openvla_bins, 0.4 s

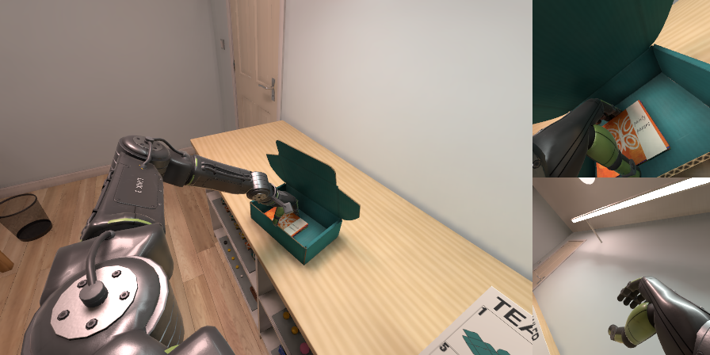R 506 231 50, 14 -17 98, 7 -98 -18, 44, tips 14 17 124, 21 77 125, 4 77 125, -12 77 122, -27 80 109. L 65 146 806, 1 81 59, -74 40 -53, 96, tips 14 9 124, 21 -102 125, 4 -102 126, -12 -103 122, -27 -98 105. Base. Head 49 36. Camera 1456, 0 -81 -58

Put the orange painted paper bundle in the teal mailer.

128 128 128 128 128 128 119 128 128 128 128 128 128 128 128 128 128 128 128 128 128 128 128 128 128 128 128 128 255 128 144 124 128 121 126 128 123 127 128 124 127 128 127 128 128 128 128 128 128
